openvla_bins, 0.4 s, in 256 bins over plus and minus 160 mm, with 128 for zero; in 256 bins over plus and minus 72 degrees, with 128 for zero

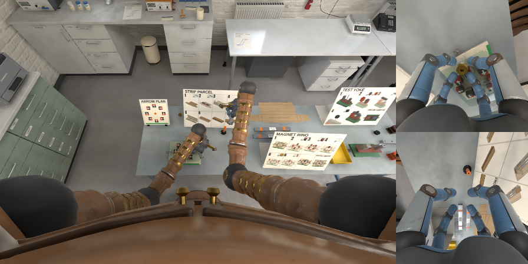R 237 -79 1014, 0 45 89, 71 -63 32, 46, tips 0 -32 179, 32 0 179, 0 33 179, -32 0 179. L 3 121 1100, 0 45 89, 27 86 -43, 42, tips 0 31 179, 31 0 179, 0 -30 179, -30 0 179. Base. Head 0 63. Camera 1106, 0 -45 -89

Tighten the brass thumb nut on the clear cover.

128 128 128 128 128 128 59 128 128 128 128 128 128 128 128 128 128 128 128 128 128 128 128 95 62 54 128 128 128 128 128 128 128 128 128 128 128 128 128 128 128 128 128
